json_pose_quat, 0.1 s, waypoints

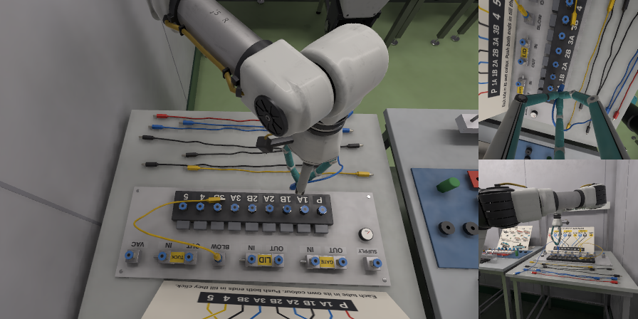R 577 -254 149, 8 5 -100, -93 35 -6, 0, tips 0 -4 200, 3 4 200, -3 6 200. Base. Camera 762 -381 654, -43 0 -90, 3 100 -1
{"arm": {"position": [0.577, -0.254, 0.149], "rotation": [0.046, -0.569, 0.821, -0.003], "gripper": 0.000, "thumb": [0.000, -0.004, 0.200], "index": [0.003, 0.004, 0.200], "middle": [-0.003, 0.006, 0.200]}, "base": [0.000, 0.000, 0.000]}

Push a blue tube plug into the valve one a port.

{"arm": {"position": [0.601, -0.232, 0.145], "rotation": [0.080, -0.545, 0.834, 0.012], "gripper": 0.006, "thumb": [0.000, 0.008, 0.196], "index": [-0.009, -0.006, 0.194], "middle": [0.008, -0.005, 0.194]}}
